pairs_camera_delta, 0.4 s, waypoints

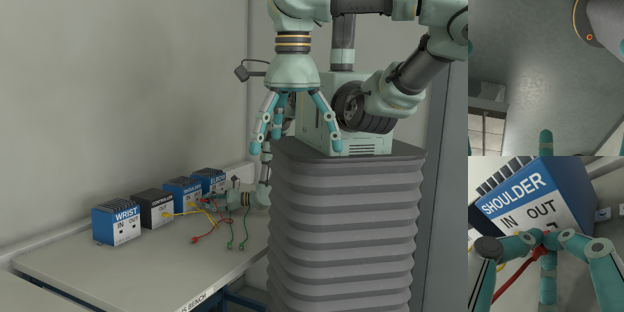R -116 179 1816, -99 2 15, 11 77 63, 5, tips 0 -11 147, 5 3 143, -11 10 147. L 96 -26 764, -1 98 22, -19 -22 96, 142, tips 0 82 147, 71 -41 147, -71 -41 147. Base. Camera 627, 1 -98 -22

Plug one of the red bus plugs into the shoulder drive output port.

R: position x=-9 y=-1 z=+6 rotation rx=+0.0 ry=+0.1 rz=+0.0 grip=-5 thumb thumb_x=+0 thumb_y=+14 thumb_z=-8 index index_x=-10 index_y=-6 index_z=-7 middle middle_x=+17 middle_y=-14 middle_z=-12 | L: position x=+0 y=+0 z=+0 rotation rx=+0.0 ry=+0.0 rz=+0.1 | base forward=+0 left=+0 turn_left=+0.0
